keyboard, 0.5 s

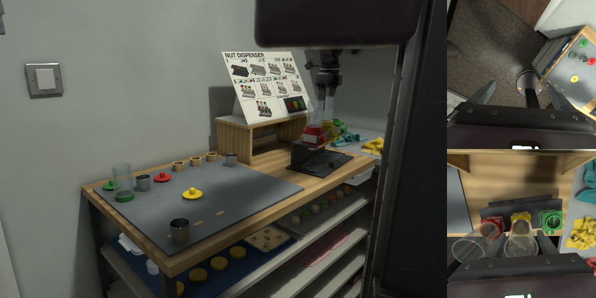R 380 184 1119, 0 100 -1, 69 0 72, 65. L -365 -47 437, 0 100 0, 34 0 94, 110. Base. Camera 411, 0 30 96, 100 1 0

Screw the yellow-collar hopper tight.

R> s1 q56
